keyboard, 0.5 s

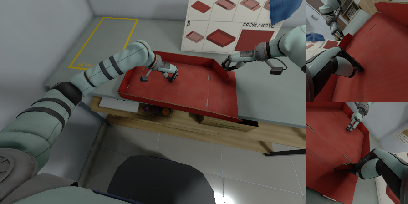R 304 418 363, -12 99 6, -91 -13 40, 0, tips 10 41 102, 17 37 103, 3 43 106. L 61 441 339, 18 98 2, -98 18 -6, 0, tips 10 -41 102, 16 -36 103, 4 -43 105. Base. Head 12 48. Camera 1235, -5 89 46, 100 5 0

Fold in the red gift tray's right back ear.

R> a59 r1 s10
